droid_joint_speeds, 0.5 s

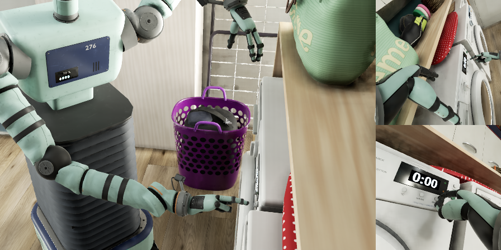R joints 55 -2 -36 50 -135 -14 -166, 645 159 713, 44 75 -50, 70 6 71, 0, tips 28 65 79, 24 92 102, 4 34 54. L joints 49 131 -16 125 127 -64 56, 449 336 1037, 0 0 -100, -100 0 0, 81, tips 13 10 103, 18 -89 104, 3 -90 105. Torso joints 130. Camera 1178 -382 1491, -66 49 -56, 59 81 0

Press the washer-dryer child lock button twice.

[-0.58, 0.12, 0.24, 0.90, -0.35, 0.53, -0.28, 1.00, 0.000, 0.000, 0.000, 0.000, 0.000, 0.000, 0.000, 0.000, 0.000, 0.00, 0.00, 0.00, 0.00, 0.00, 0.00, 0.00, 0.00, 0.000, 0.000, 0.000, 0.000, 0.000, 0.000, 0.000, 0.000, 0.000, 0.000]
